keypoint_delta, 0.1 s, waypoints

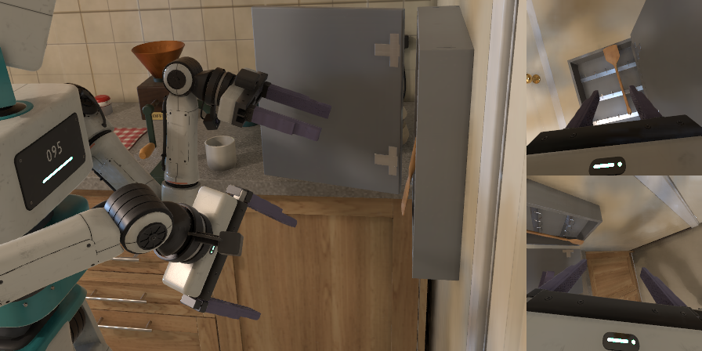R -29 493 765, 51 65 57, -43 76 -48, 128. L 69 390 1058, 92 31 -25, 30 -13 94, 72. Camera 689, -3 42 91, 100 7 0

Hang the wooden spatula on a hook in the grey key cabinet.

done
